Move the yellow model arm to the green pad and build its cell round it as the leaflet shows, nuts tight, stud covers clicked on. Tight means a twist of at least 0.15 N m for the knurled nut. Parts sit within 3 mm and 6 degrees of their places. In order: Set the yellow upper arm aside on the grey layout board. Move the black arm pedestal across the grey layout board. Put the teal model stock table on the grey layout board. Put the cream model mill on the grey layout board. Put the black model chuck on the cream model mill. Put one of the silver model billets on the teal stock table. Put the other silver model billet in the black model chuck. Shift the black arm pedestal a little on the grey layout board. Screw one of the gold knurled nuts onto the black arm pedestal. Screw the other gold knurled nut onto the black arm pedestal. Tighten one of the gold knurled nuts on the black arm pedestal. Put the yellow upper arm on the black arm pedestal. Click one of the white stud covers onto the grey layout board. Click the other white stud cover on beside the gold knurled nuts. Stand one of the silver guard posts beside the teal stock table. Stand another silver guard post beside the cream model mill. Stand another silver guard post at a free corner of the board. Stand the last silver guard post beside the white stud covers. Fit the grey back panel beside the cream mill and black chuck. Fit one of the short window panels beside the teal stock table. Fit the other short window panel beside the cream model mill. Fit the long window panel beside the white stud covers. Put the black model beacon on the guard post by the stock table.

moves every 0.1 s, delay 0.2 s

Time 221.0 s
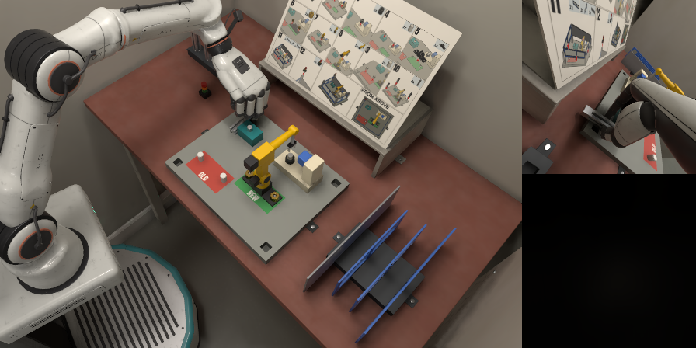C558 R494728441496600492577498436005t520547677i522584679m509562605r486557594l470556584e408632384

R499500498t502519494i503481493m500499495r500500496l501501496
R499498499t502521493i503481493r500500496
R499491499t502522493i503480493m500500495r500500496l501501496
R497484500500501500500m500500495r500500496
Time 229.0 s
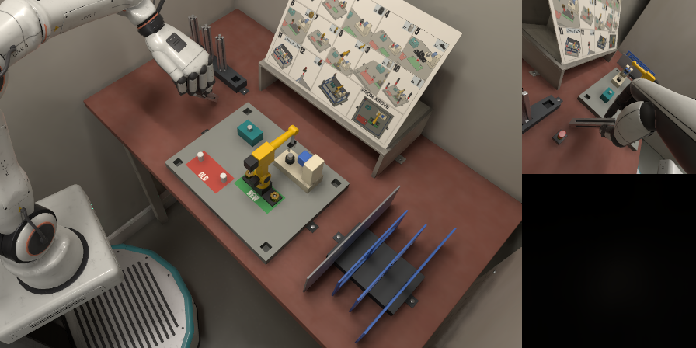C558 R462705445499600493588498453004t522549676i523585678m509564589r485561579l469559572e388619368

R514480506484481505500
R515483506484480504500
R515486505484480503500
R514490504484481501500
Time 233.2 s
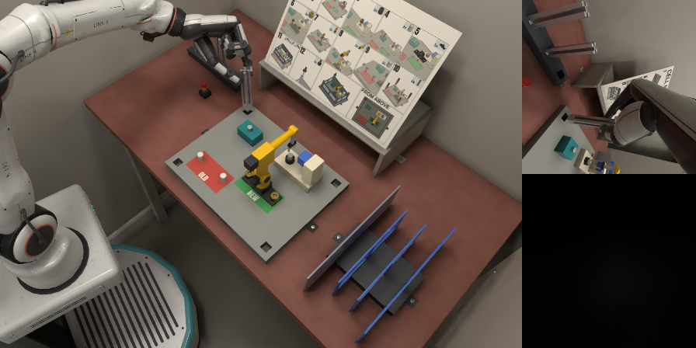C558 R490698448555568451571494571004t523549676i522585678m509564589r485561579l469559572e389618366

R502505515484500501500
R501511520480500500500
R499513518481500499500
R499511510488499499500
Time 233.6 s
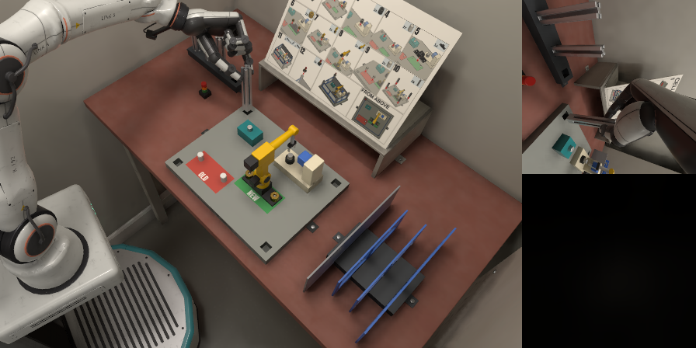C558 R491701454554556437571511570004t523549676i522585678m509564589r485561579l469559572e393623377

R500505502496499499500
R500500500
R499500502
R499499502502500500500
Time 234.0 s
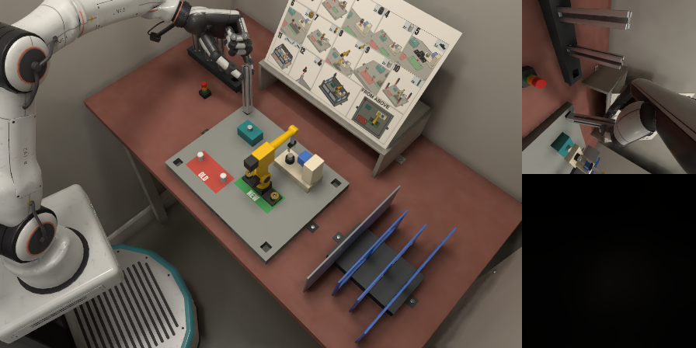C558 R491703455554551433570516569004t523549676i522585678m509564589r485561579l469559572e395627384

R499498499504500500500
R499496492509500501500
R500496485514500501500
R500495481516500501500
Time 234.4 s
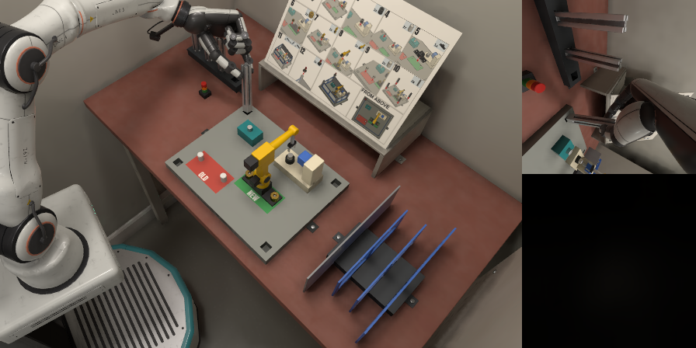C558 R490703455554557438570510570004t523549676i522585678m509564589r485561579l469559572e394626381

R500497481515500502500
R500499484513500502500
R500501487510500501500
R500501492
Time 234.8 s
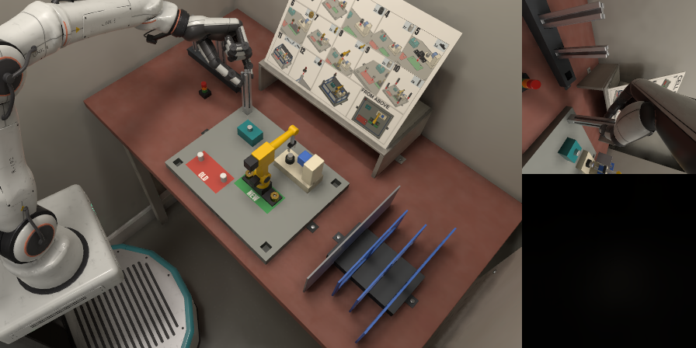C558 R490703449553569450570497571004t523549676i522585678m509564589r485561579l469559572e391620369

hold
hold
hold
hold
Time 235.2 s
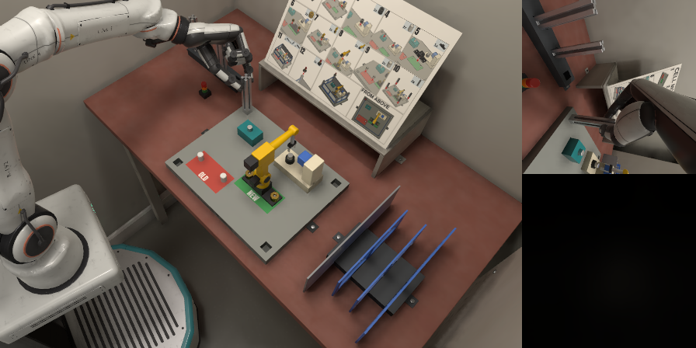C558 R490704448553571453570495571004t523549676i522585678m509564589r485561579l469559572e390619366

R499500498
R499502498
R500504498500501500500
R500505498
R500505498
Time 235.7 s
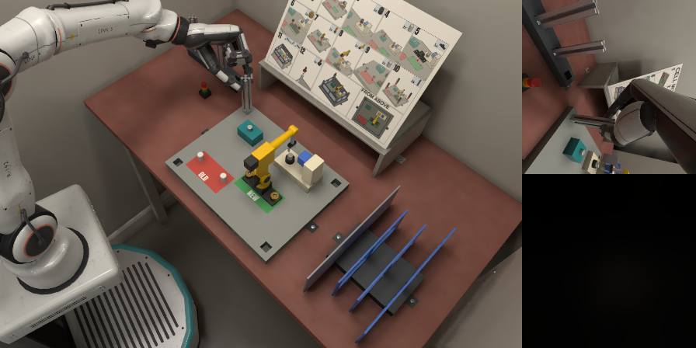C558 R490706447552571453571495570004t523549676i522585678m509564589r485561579l469559572e390619367

R499504498
R499502498
hold
hold
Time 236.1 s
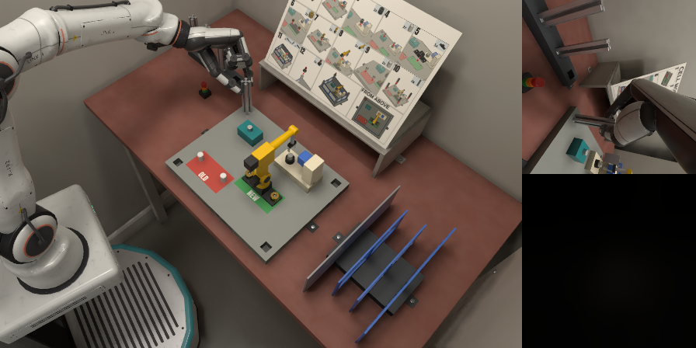C558 R490707447552571453571495570004t523549676i522585678m509564589r485561579l469559572e390619368

Rt501511497i502489497
Rt500502500i500498500
R500498498t500499500i500501500
Rt500499500i500501500
Rt500498499i500502499
Rt500498500
R500498499t499493500i499506500m500498504r500498503l501498503
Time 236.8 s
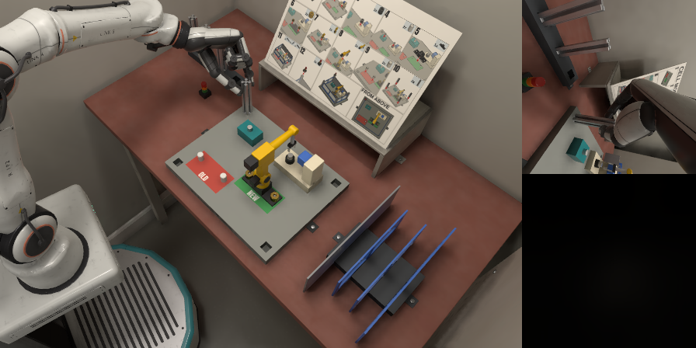C558 R490707447552571452571495570008t523547676i522587678m509564589r485561579l469559572e390619367

R500495499m500499505r500498505l500498505
R500485499m499498511r501496507l501497508
R499473501501500501500m499500507r500498508l501498507
R495464512506501506500i500499500r500500506l501500504
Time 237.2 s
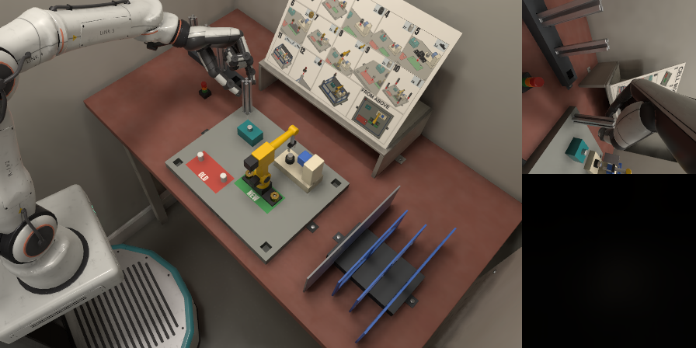C558 R491705447552571452571495570016t522541677i522593678m509562595r486558584l469557577e390619367

R490463524512501512500m500500503r500500506l501500502
R486470535517501517500m500500503r500500503l501500503
R484480541521502521500m500500503r500500503l500500502
R484486545523502523500m500500503r500500502l500500502
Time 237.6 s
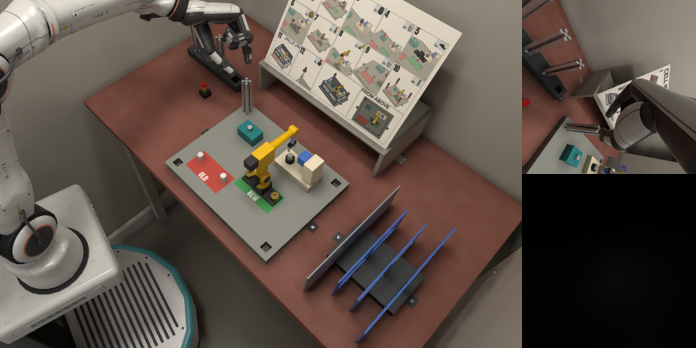C558 R485691460536587467573495568016t522540677i522593678m509562601r486557592l470556583e390618365

R484490544523501521500m500500503
R484496541520501518500m500500503l501499501
R486502536517501515500
R491510523511501509500
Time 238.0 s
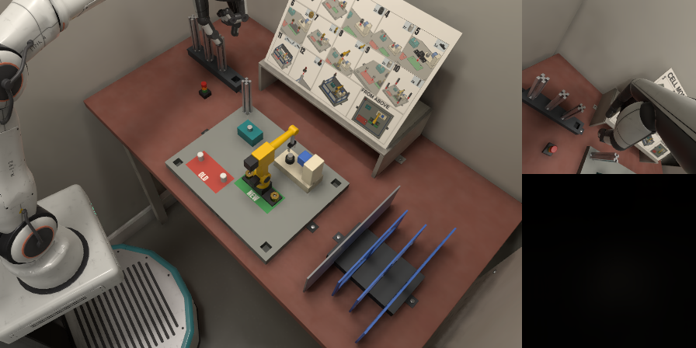C558 R477688478511599492575497566016t522540677i522593678m509561604r486557594l470556584e394620370

R496514509506501505500
R498510501
R500504498
hold
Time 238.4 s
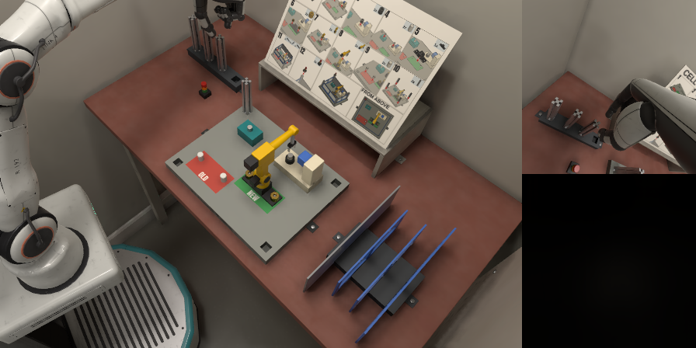C558 R474693486502600501576498565016t522540677i522593678m509561605r486557594l470555584e396622372

R500499498501500500500
hold
hold
hold
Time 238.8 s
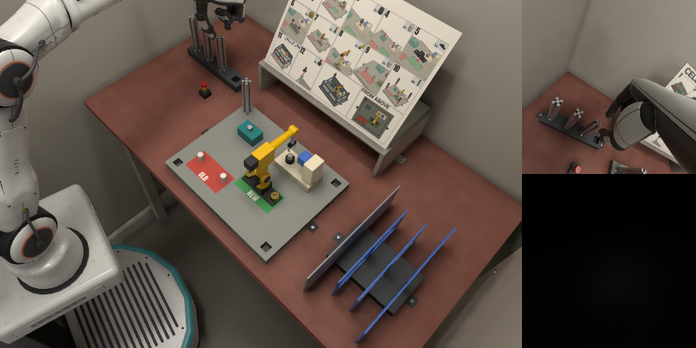C558 R474693485502600502576497565016t522540677i522593678m509561605r486557594l470555584e396621371

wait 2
R498506502
R496513505
R496519504
R498519502
R498517500
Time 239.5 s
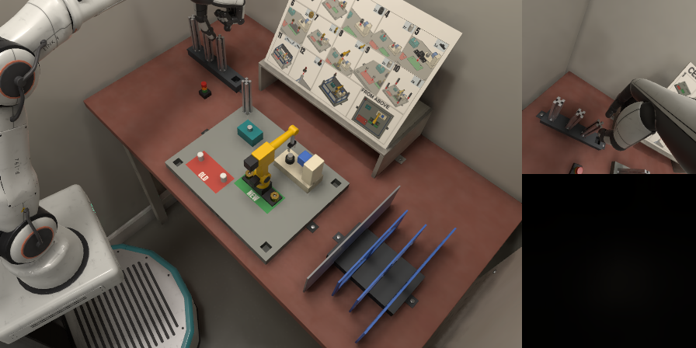C558 R474697487502600502576497565016t522540677i522593678m509561605r486557594l470555584e396622373

R499513499
R499506498
R500502498
hold
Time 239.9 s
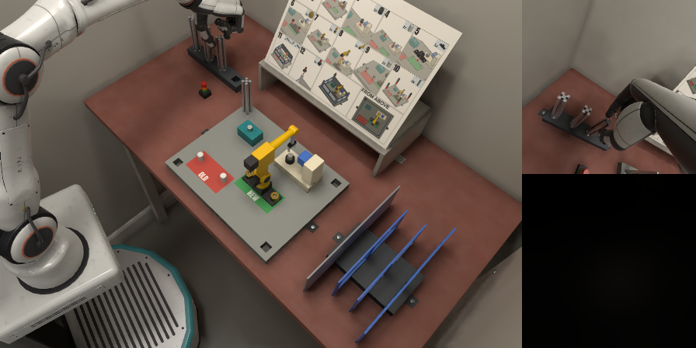C558 R473704488502600502576497565016t522540677i522593678m509561605r486557594l470555584e396623374

hold
R499498498500499499500t499506500i500494500
Rt500511500i501488500
Rt500512500i501488500
R500499499t500505499i500495499r500500499
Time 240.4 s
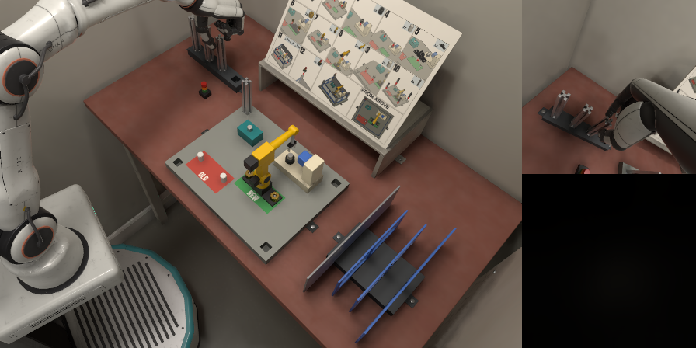C558 R473704488503600502575497566012t521543677i522590678m509561605r486557594l470555584e396623374

Rt501510497i502490496m500500496r500501496l500501497
Rt502517494i503483493r500500496l501500496
Rt502518494i503482494m500500495r500500496l501501496
Rt501519494i502482494m500500495r500500496l501501496
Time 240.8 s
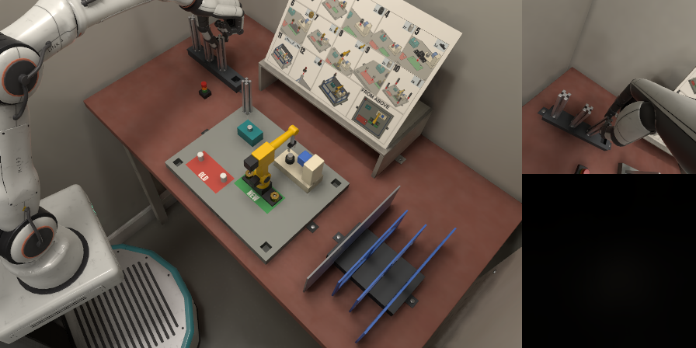C558 R473705488503600502575497566003t522548677i523584678m509562602r486557591l470556582e396623374

Rr500500496
R500497498m500500496r500501496l501501497
R500493498t502518494m500500496r500501496l500501497
R500485499
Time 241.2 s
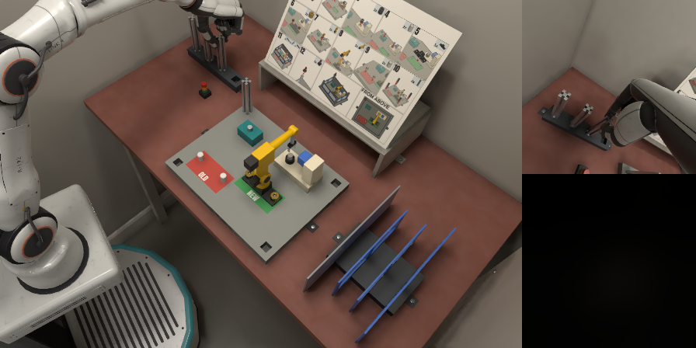C558 R473705488503600502575497566003t521549676i522584678m509562598r486557587l470557578e396623374

R500479498m500500496r499501496l500501497
R502475495m500500496l500501497
R510476484
R523480469m500501497r500502498l500501498
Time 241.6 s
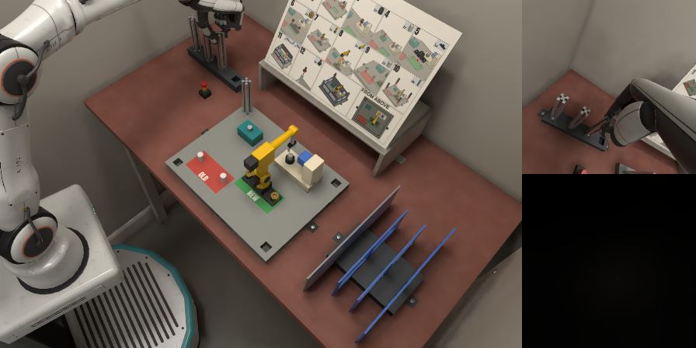C558 R473698487503600502575496566003t521549676i522584678m509562594r486558582l470558575e396622372

R534486455
R539491449
R540494447m500501499r499502499
R540496448
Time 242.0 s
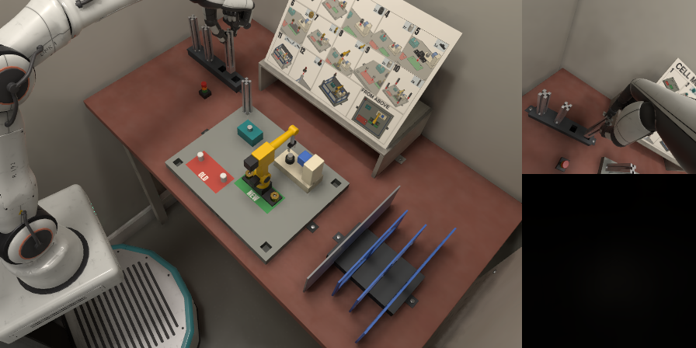C558 R485691473503600502575496566003t521549676i522584678m509563590r486560580l469559572e396619364

R541496446500501500500
R541497446
R540496447
R540496447
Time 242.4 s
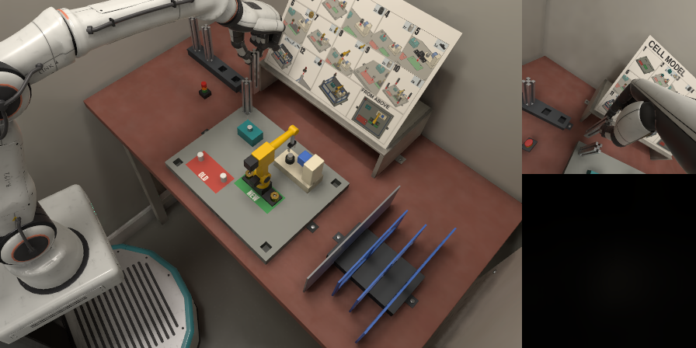C558 R502690451503600503575496566004t521549676i522584678m509564589r485561579l469559572e399618358

R540496447
R539497448
R540497448
R540496447
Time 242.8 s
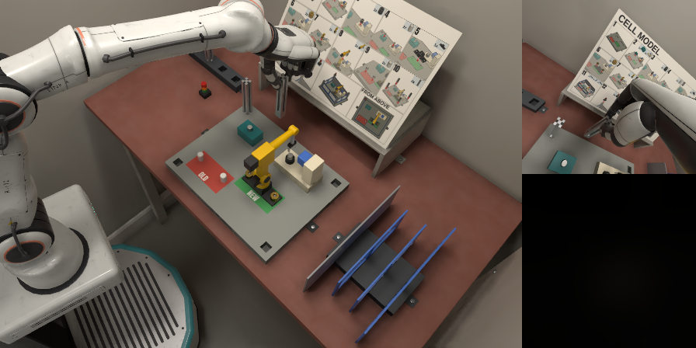C558 R520689428503600503575496566004t521549676i522584678m509564589r485561579l469559572e405620354

R539497448
R540497447
R539499450500500500500
R535503454
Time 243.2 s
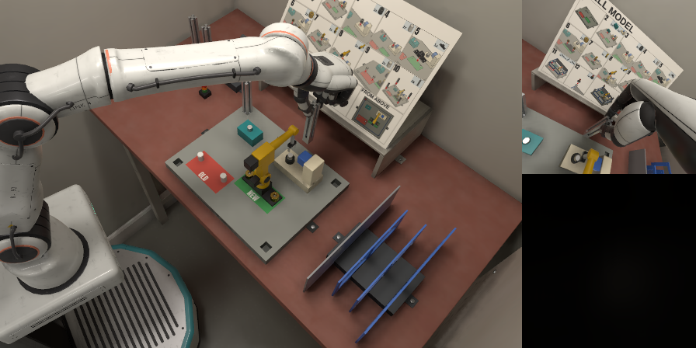C558 R537688405503600503575496566004t521549676i522584678m509564589r485561579l469559572e416624350

R526510465
R514516480
R504514494
hold
